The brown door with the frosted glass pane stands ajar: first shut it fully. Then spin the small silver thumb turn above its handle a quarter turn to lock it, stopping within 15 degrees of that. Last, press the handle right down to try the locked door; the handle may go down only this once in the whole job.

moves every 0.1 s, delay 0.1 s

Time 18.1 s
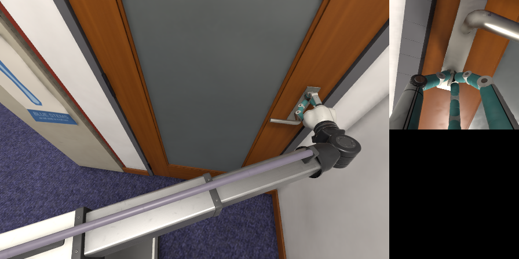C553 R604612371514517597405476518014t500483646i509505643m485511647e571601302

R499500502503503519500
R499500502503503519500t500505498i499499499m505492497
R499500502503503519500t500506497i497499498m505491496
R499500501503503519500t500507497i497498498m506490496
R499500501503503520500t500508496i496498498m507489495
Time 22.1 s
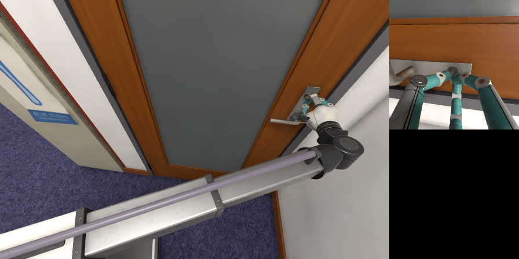C553 R606610370515513598550413504004t500484646i504502640m496508642e573601302

R496500498499499497500i504500500m497502500
R492501493499500497500i512507506m491498504
R487503488497501495500t500500501m492498505
R482506489496502492500t500499501i509506505
R478509493493502490500i504503502m500498501
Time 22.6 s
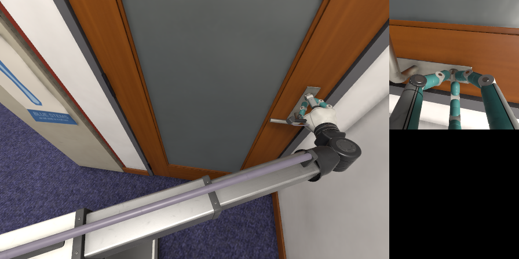C553 R602610368515515598543410507016t500482646i514506645m487508645e569601299

R475512499492502488500i501502501m503498500
R474514503490502487500m504498500
R475515506489501488500i500501500m504498500
R478517508488501489500t500506498i493497497m505497497
R482518509488500491500t500519491i478488487m520489486
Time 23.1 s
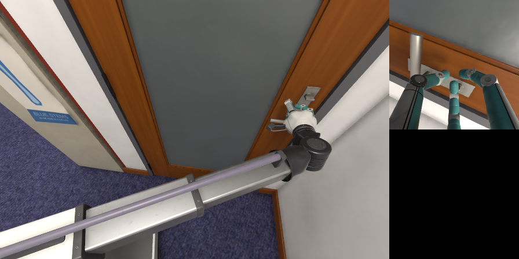C553 R589617367523525594523405520018t500481647i517509647m489506647e552601300

R486517510489499493500t500503500i498500501m501500501
R491515508491499495500t500500503i502502504
R495512506493499498500i502502504
R497508503495500500500t500503501i498499501m498501501
R499504501498500500500t500509496i489494494m510494494
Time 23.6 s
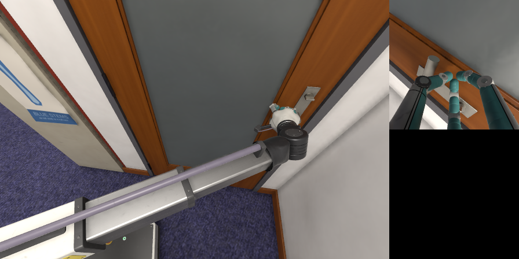C553 R582625371526539588511408538007t500488647i512507647m492505647e544601307

Rt500501500i497499500m500500499
Ri500500501m498501501
hold
R500502500499500500500
R501506501497500501500
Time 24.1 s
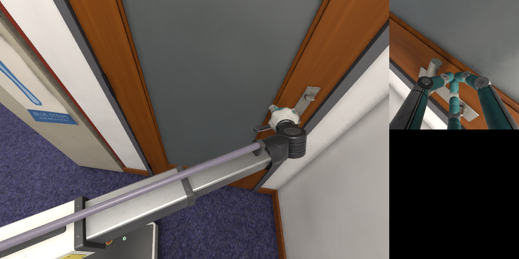C553 R582627371526541587511409540003t500490647i508505647m492505646e543601308

R501509502495500501500
R500510501494499499500
R499510501493497497500t500499500
R498512502492495494500
R498513503490493492500t500496501
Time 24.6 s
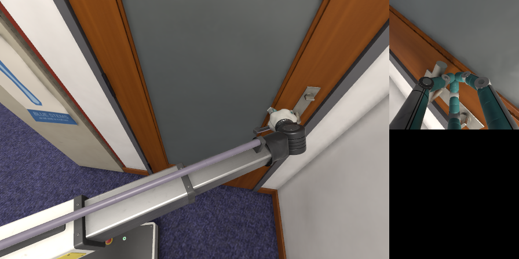C553 R582632372525549583508413549001t500493645i508505647m492505647e544601310

R499515503488492491500
R500516503488492491500t500495502
R501516502488492492500t500494503
R502516502488491492500
R503516502487490492500t500493503
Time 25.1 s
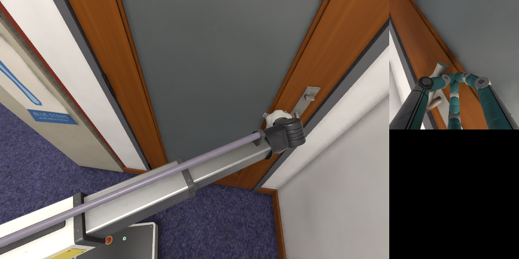C553 R581640373522563575487426566001t500494645i508505647m492505647e545601315

R504515502488490493500t500492503
R505514502489491494500
R505512502490492495500t500491504
R505510501492493496500
R505508501494494497500t500490504
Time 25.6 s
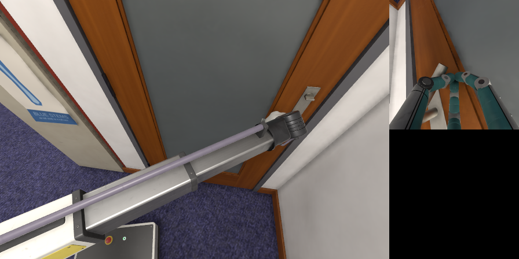C553 R582647373519574564467444576002t500493646i508505647m492505647e548601322

R505506501496495498500
R505504501497497499500t500489504
hold
R505503502t500487505
Rt500486506
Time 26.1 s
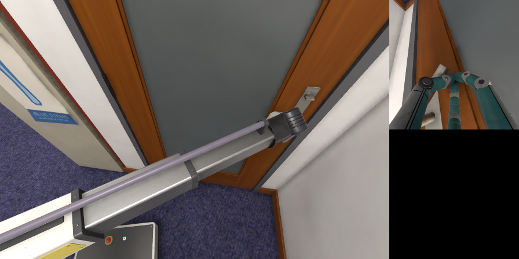C553 R583649372518578560461450577001t500494645i508505647m492506647e550601324

Rt500485506
R505501502502500501500t500484506
R504498502504502502500t500483507
R503495502507504503500t500482507
R501490502510507505500
R500487501513509506500
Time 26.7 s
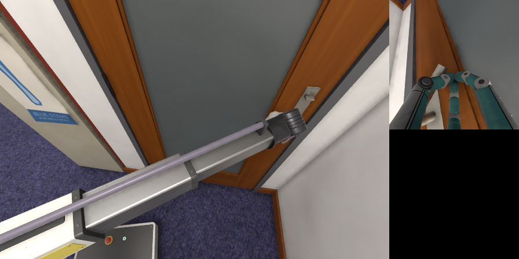C553 R582648373519576562465446577003t500491647i508505647m491505647e549601323

R500485499514510507500
R501485499514510508500t500490503
R501484499514509508500t500491502
R502484499514509508500t500492502
R503484498514509509500t500494502
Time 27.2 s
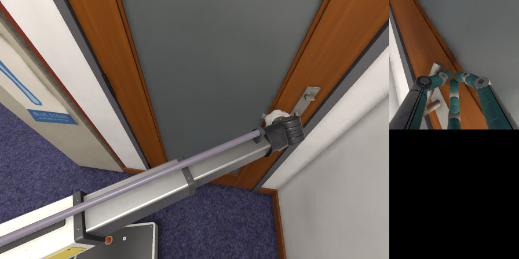C553 R581640373522563575487426566007t500486649i508505647m491505647e545601316

R504484498514509510500t500495502
R504484498513508509500t500496501
R504483497512506507500t500497501
R503482495512504504500t500498500
R500483488510502501500t500498500
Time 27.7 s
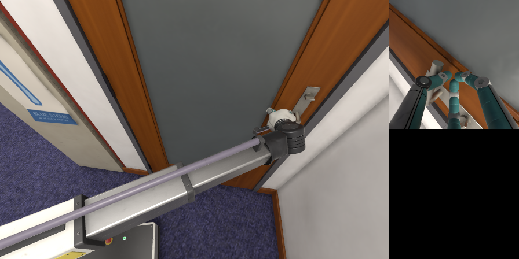C553 R582631372525548584510412547006t500486648i508505647m491505647e544601310

R494487476507500499500t500499500
R489492464t500499499i503502500m497502500
R484501457499500501500t500498499i506504500m494503500
R482510455495500502500t500495499i509505500m492505500
R480516457491500503500t500492499i510506500m490505500
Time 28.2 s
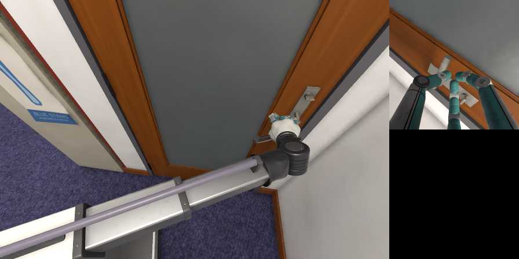C553 R578626357526541588511409539011t500484647i511506646m489506647e539601295

R479520459489500503500t500490499i510506500m490506500
R479521464488500503500t500489500i510506500m490506500
R482519470489500503500t500489500i510506500m490506500
R486515479491500503500t500489500i510506500m490506500
R491510487494500502500t500489500i510506500m489506500
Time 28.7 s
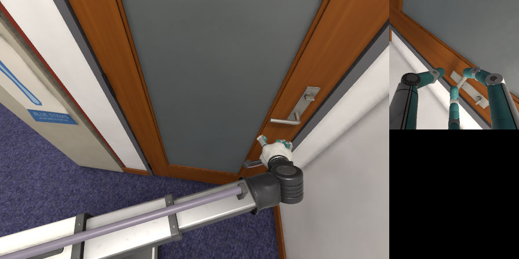C553 R567636336523557579516418555043t500469647i525515646m475515647e529601280

R496505494t500489500i511506500m489506500
Rt500489500i511506500m490506500
Rt500489500i510506500m490506500
Rt500489500i510506500m490506500
Rt500489500i510506500m490506500
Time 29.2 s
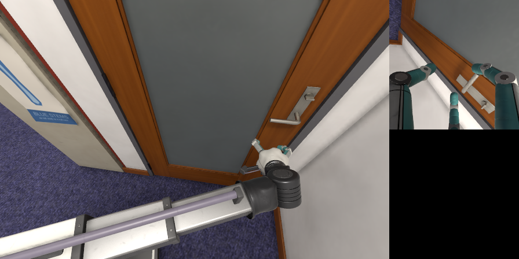C553 R565639332522562576517421559079t500452647i541524647m459523647e527601279

Rt500490500i510506500m490506500
Rt500490500i510506500m490506500
Rt500489500i510505500m490506500
Rt500488500i510505500m490506500
Rt500489500i510505500m490506500
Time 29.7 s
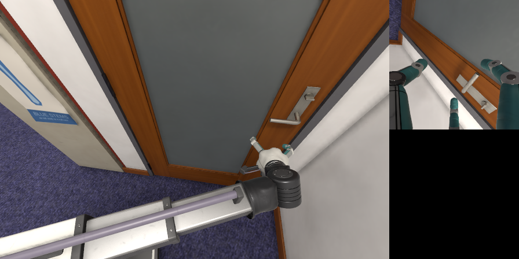C553 R565639333522562576517421559114t500435647i556533647m444533647e527601279

Rt500491500i510506499m490505499
Rt500494501i508505500m492505500
Rt500494500i505503500m495503500
hold
hold
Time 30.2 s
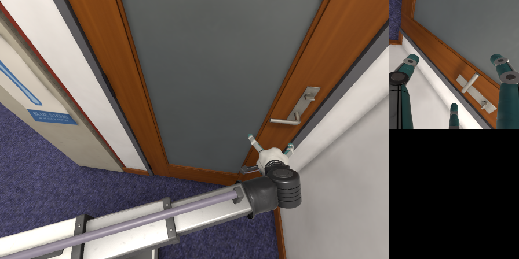C553 R565639333522562576517421559142t500420647i571541647m429541647e527601279

hold
hold
hold
hold
hold
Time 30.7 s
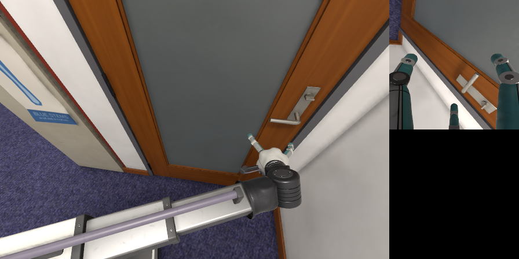C553 R565639333522562576517421559142t500418647i571541647m429541647e527601279

done
